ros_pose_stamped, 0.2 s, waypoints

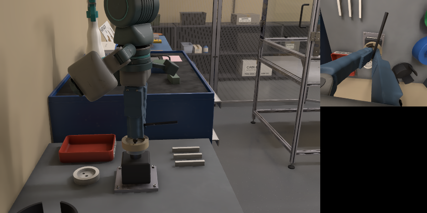R 514 -246 119, 0 -1 -100, -5 100 -1, 4. Camera 354 342 392, 17 -92 -34, -98 -18 0
pose: {position: {x: 0.5144, y: -0.2464, z: 0.1193}, orientation: {x: -0.026, y: 1.000, z: -0.005, w: 0.002}}
gripper: {position: 0.0038}

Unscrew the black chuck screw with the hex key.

pose: {position: {x: 0.5163, y: -0.2461, z: 0.1173}, orientation: {x: -0.026, y: 1.000, z: -0.004, w: 0.002}}
gripper: {position: 0.0178}
